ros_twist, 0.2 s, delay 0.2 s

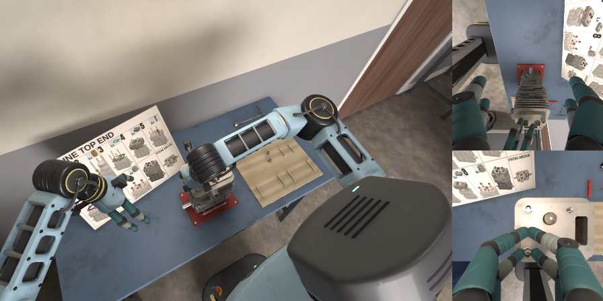R 416 74 278, 34 1 -94, 2 -100 0, 0, tips 19 -5 130, 19 6 130, -19 12 131, -19 -12 131. L 418 258 302, 0 -31 -95, 100 1 0, 112, tips 19 66 131, 19 -66 131, -19 -66 131, -19 66 131. Base. Camera 117 174 923, 45 -30 -84, -48 -88 6

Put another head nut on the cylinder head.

right_twist: {linear: {x: 0.005, y: 0.003, z: -0.012}, angular: {x: 0.00, y: 0.00, z: 0.00}}
right_gripper: {position: 0.000}
right_thumb: {thumb_x: 0.000, thumb_y: 0.000, thumb_z: 0.000}
right_index: {index_x: 0.000, index_y: 0.000, index_z: 0.000}
right_middle: {middle_x: 0.000, middle_y: 0.000, middle_z: 0.000}
right_ring: {ring_x: 0.000, ring_y: 0.000, ring_z: 0.000}
left_twist: {linear: {x: 0.000, y: 0.000, z: 0.000}, angular: {x: 0.00, y: 0.00, z: 0.00}}
left_gripper: {position: 0.112}
left_thumb: {thumb_x: 0.000, thumb_y: 0.000, thumb_z: 0.000}
left_index: {index_x: 0.000, index_y: 0.000, index_z: 0.000}
left_middle: {middle_x: 0.000, middle_y: 0.000, middle_z: 0.000}
left_ring: {ring_x: 0.000, ring_y: 0.000, ring_z: 0.000}
cmd_vel: {linear: {x: 0.000, y: 0.000}, angular: {z: 0.00}}
